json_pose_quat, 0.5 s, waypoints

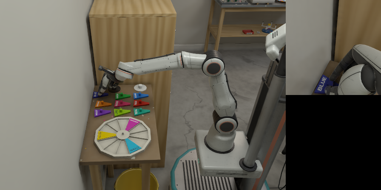R 753 -140 29, 51 7 -86, 13 -99 0, 3, tips 22 50 177, 22 86 178, 9 62 105, -14 57 94, -30 56 85. Camera 457 1069 881, 3 -81 -58, -100 -4 0
{"arm": {"position": [0.753, -0.140, 0.029], "rotation": [0.017, -0.962, -0.064, -0.266], "gripper": 0.003, "thumb": [0.022, 0.050, 0.177], "index": [0.022, 0.086, 0.178], "middle": [0.009, 0.062, 0.105], "ring": [-0.014, 0.057, 0.094], "little": [-0.030, 0.056, 0.085]}}

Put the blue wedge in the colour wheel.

{"arm": {"position": [0.752, -0.139, 0.041], "rotation": [0.017, -0.962, -0.066, -0.265], "gripper": 0.000, "thumb": [0.023, 0.059, 0.174], "index": [0.024, 0.076, 0.175], "middle": [0.009, 0.061, 0.099], "ring": [-0.014, 0.057, 0.089], "little": [-0.029, 0.056, 0.080]}}
